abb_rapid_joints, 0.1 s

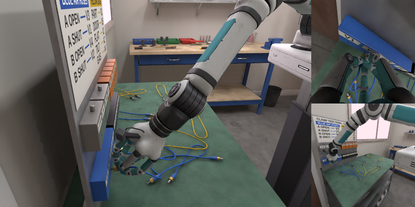R joints -36 66 68 117 -23 16, 752 389 131, 63 2 -77, -20 -96 -19, 3, tips 0 -7 142, 8 -2 143, 3 6 142, -4 13 145, -10 -8 144. Torso joints 850. Base. Camera 662 797 520, 0 -90 -45, -100 -1 1
MoveAbsJ [-35.6,66.3,68.3,117.1,-23.2,15.6], vmax, fine, tool0;
g_MoveTo 2.7;
Set_thumb [0.0,-7.1,142.4];
Set_index [8.3,-2.1,142.9];
Set_middle [3.5,6.3,141.9];
Set_ring [-4.2,13.2,145.2];
Set_little [-10.5,-7.9,144.4];
Set_torso [849.5];
Set_base [0.0,0.0,0.0];

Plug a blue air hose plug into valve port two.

MoveAbsJ [-35.5,66.3,68.2,115.9,-23.0,16.9], vmax, fine, tool0;
g_MoveTo 14.7;
Set_thumb [0.0,8.9,130.4];
Set_index [-17.8,5.8,120.8];
Set_middle [-10.8,-14.7,121.5];
Set_ring [10.9,-15.3,119.7];
Set_little [16.7,7.1,120.3];
Set_base [0.1,0.2,0.0];
